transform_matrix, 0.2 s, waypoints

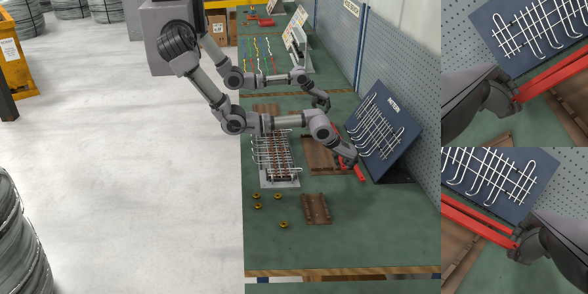R 633 -220 89, 0 13 -99, 100 0 0, 15, tips 15 32 124, 22 63 125, 5 63 125, -12 42 56, -28 39 51. L 632 233 88, 1 -14 -99, -100 0 -1, 15, tips 15 -32 124, 22 -62 125, 5 -62 125, -12 -42 56, -28 -39 51. Base. Camera 259 -1452 955, -7 85 -52, 100 4 -7
right matrix: -0.001 1.000 0.003 0.633 0.991 0.000 0.135 -0.220 0.135 0.004 -0.991 0.089; gripper: 0.015; thumb: 0.015 0.032 0.124; index: 0.022 0.063 0.125; middle: 0.005 0.063 0.125; ring: -0.012 0.042 0.056; little: -0.028 0.039 0.051
left matrix: -0.002 -1.000 0.005 0.632 -0.990 0.001 -0.138 0.233 0.138 -0.005 -0.990 0.088; gripper: 0.015; thumb: 0.015 -0.032 0.124; index: 0.022 -0.062 0.125; middle: 0.005 -0.062 0.125; ring: -0.012 -0.042 0.056; little: -0.028 -0.039 0.051
base: 0.000 0.000 0.000

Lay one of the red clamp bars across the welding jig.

right matrix: -0.011 1.000 -0.001 0.538 0.991 0.011 0.134 -0.222 0.134 0.000 -0.991 0.093; gripper: 0.001; thumb: 0.016 0.045 0.120; index: 0.021 0.056 0.123; middle: 0.005 0.056 0.122; little: -0.027 0.039 0.052
left matrix: 0.013 -1.000 -0.001 0.536 -0.991 -0.012 -0.136 0.232 0.136 0.003 -0.991 0.093; gripper: 0.001; thumb: 0.017 -0.045 0.120; index: 0.022 -0.057 0.123; middle: 0.005 -0.055 0.123; ring: -0.012 -0.042 0.057; little: -0.027 -0.039 0.052
